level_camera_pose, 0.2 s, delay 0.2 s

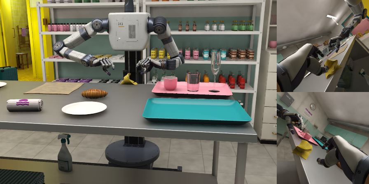R -180 302 1815, 56 67 -49, 50 -74 -44, 25, tips 15 19 124, 15 75 126, 7 43 74, -10 41 66, -22 39 59. L 8 302 1850, -77 56 -31, 55 82 13, 24, tips 14 -20 124, 15 -74 125, 6 -43 74, -10 -40 66, -21 -39 60. Base. Camera 1288, 0 24 97, 100 1 0
R455575704556567451550426456025t500500500i500500500m500500500r500500500l500500500 L502576712423556469555582513024t500500500i500500500m500500500r500500500l500500500 B500500500

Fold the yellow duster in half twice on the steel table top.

L496576710420552471558580485025t499501500
